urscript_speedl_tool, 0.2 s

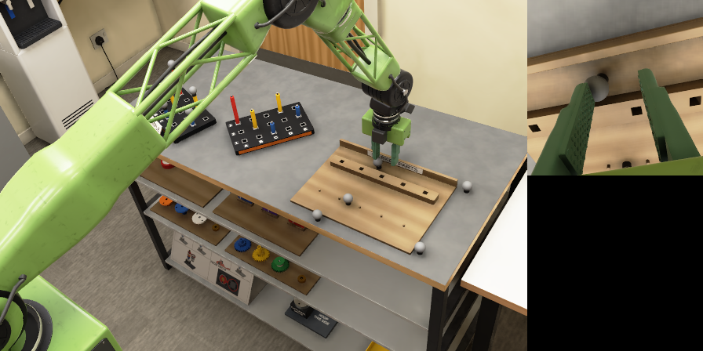R 170 994 1072, -1 100 1, 80 2 -59, 42. Base. Camera 1034, -10 68 73, 99 15 0

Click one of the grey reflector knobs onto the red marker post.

speedl(in_tool([0.000, 0.000, 0.000, 0.00, 0.00, 0.00]), a=5)
rq_move(148)
set_base([0.000, 0.000, 0.00])
